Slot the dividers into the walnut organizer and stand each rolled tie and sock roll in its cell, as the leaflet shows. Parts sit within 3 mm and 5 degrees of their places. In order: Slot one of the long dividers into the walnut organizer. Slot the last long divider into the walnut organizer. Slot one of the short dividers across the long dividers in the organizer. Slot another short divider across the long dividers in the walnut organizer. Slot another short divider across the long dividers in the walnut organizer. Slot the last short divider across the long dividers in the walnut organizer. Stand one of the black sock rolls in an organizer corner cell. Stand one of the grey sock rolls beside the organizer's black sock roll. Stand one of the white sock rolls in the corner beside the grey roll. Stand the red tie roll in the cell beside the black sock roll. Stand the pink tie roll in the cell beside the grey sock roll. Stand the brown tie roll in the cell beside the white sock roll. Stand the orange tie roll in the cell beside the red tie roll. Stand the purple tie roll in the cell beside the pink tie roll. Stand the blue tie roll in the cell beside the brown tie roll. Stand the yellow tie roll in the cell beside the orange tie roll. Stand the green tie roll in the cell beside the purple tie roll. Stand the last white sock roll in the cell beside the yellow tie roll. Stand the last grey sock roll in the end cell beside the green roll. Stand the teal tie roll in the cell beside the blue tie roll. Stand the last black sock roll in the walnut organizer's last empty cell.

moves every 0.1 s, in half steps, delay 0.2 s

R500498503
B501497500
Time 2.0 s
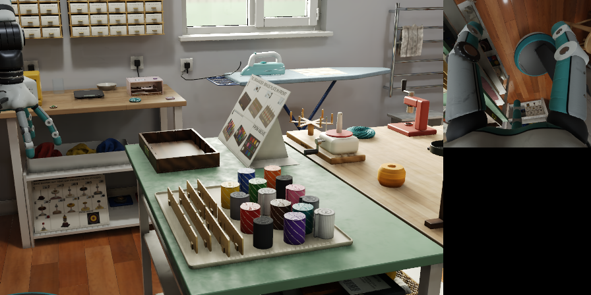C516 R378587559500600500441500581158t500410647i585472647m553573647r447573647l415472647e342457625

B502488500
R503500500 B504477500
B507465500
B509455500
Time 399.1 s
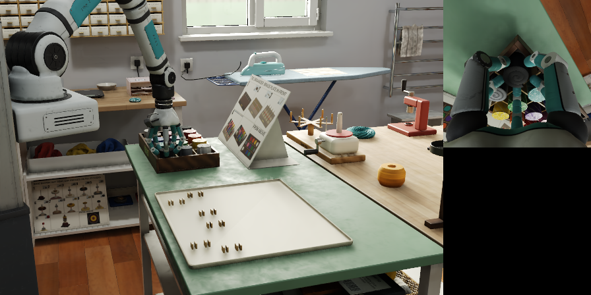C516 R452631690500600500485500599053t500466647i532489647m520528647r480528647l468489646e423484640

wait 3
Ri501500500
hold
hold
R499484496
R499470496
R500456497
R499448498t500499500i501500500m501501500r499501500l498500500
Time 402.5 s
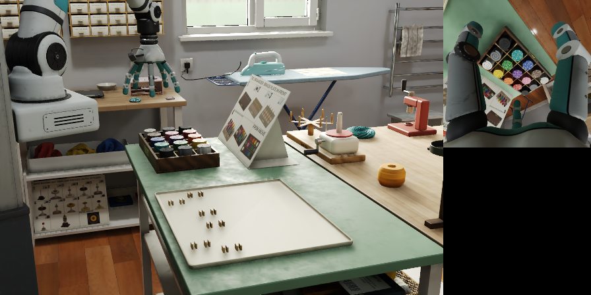C516 R441579696500600500485500599158t500410647i585472646m553573646r447573646l414473647e406460619

hold
hold
hold
hold
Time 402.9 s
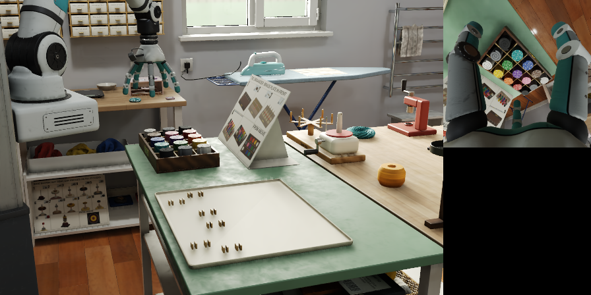C516 R441579696500600500485500599158t500410647i585472646m553573646r447573646l414473647e406460619

done
